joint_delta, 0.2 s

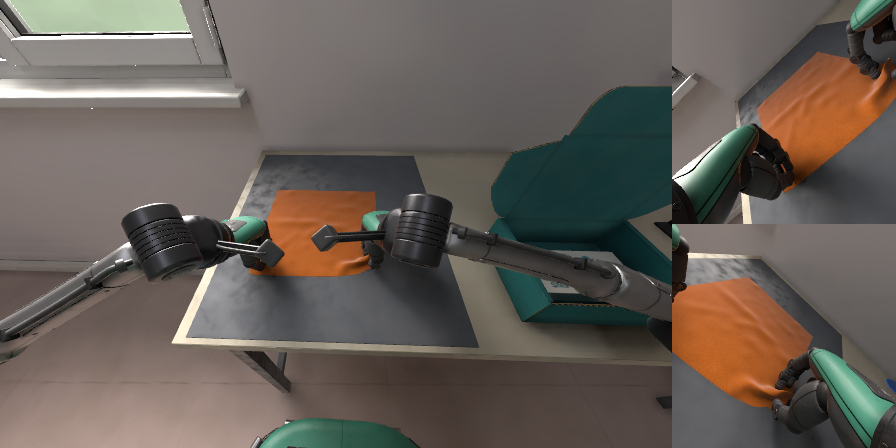R joints 72 40 -72 129 34 -91 72, 456 -43 13, 0 1 -100, 99 13 0, 17, tips 16 30 122, 22 56 122, 6 69 123, -10 40 64, -21 39 57. L joints 33 57 -31 142 33 -87 53, 432 167 15, 2 0 -100, -100 9 -2, 0, tips 15 -38 124, 20 -48 121, 4 -46 118, -10 -40 66, -21 -39 60. Torso joints 159. Base. Head 3 34. Camera 188 5 395, 67 5 -74, 6 -100 -1

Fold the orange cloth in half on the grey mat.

R498500497498495502501483t502518495i499491499m500491498r500500498l501500498 L497502499500499502500500t501502501i500502498m500500500r500500500l500500500 B500500500 E501500
